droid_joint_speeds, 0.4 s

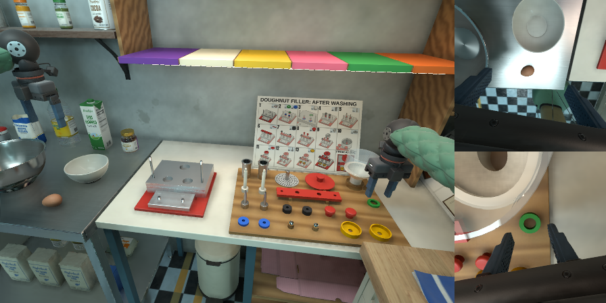R joints 90 52 -94 66 91 -86 -5, 934 -558 62, 0 0 -100, 33 -94 0, 52. L joints 94 71 -76 111 -82 106 -139, 674 458 270, 0 0 -100, 0 -100 0, 110. Torso joints 625. Base. Camera 202 -290 551, 83 28 -49, 32 -95 1

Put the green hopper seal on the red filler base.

[-0.03, -0.02, 0.00, -0.03, -0.01, 0.02, -0.01, 0.53, 0.00, 0.00, 0.00, 0.00, 0.00, 0.00, 0.00, 0.00, 0.000, 0.000, 0.000, 0.000]
